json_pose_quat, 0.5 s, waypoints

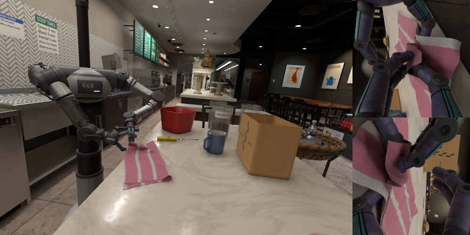R 408 94 912, 41 88 -24, 10 22 97, 46, tips 0 -30 96, 8 27 97, -8 28 97. L 376 103 910, 89 -32 -31, -29 11 -95, 0, tips 0 2 97, 8 -3 98, -8 -1 98. Camera 1007 -164 1176, -76 61 -22, 61 79 8
{"right": {"position": [0.408, 0.094, 0.912], "rotation": [0.132, 0.170, 0.769, 0.602], "gripper": 0.046, "thumb": [0.000, -0.030, 0.096], "index": [0.008, 0.027, 0.097], "middle": [-0.008, 0.028, 0.097]}, "left": {"position": [0.376, 0.103, 0.910], "rotation": [0.339, -0.464, 0.663, -0.479], "gripper": 0.000, "thumb": [0.000, 0.002, 0.097], "index": [0.008, -0.003, 0.098], "middle": [-0.008, -0.001, 0.098]}}

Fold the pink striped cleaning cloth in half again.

{"right": {"position": [0.403, 0.082, 0.909], "gripper": 0.056, "thumb": [0.000, -0.035, 0.096], "index": [0.008, 0.033, 0.097], "middle": [-0.008, 0.033, 0.097]}, "left": {"position": [0.373, 0.105, 0.915], "rotation": [0.335, -0.467, 0.666, -0.476], "thumb": [0.000, -0.018, 0.085], "index": [0.008, 0.012, 0.089], "middle": [-0.008, 0.015, 0.089]}}
